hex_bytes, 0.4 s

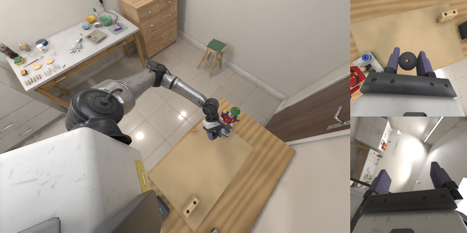R -207 -174 -398, -97 20 15, -25 -84 -48, 94. L 219 638 156, 24 71 -67, -94 0 -34, 41. Base. Head 69 67. Camera 906, 0 92 39, 100 0 0

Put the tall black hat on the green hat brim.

80080080080080080000078F4AC48181B8067E19C8800800800800800
